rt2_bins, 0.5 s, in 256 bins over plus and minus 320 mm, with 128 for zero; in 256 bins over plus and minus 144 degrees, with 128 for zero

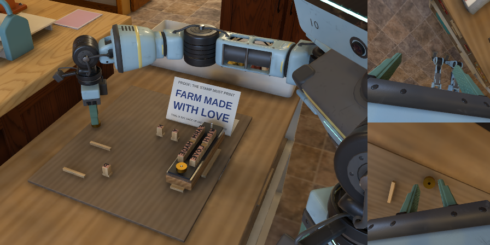R 650 -502 48, 0 0 -100, -3 -100 0, 40. L 414 307 329, 0 0 -100, 0 -100 0, 110. Base. Camera 630 496 737, -20 -78 -59, -97 23 2

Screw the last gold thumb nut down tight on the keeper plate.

0 128 128 121 128 128 128 163 128 128 128 128 128 128 0 128 128 128
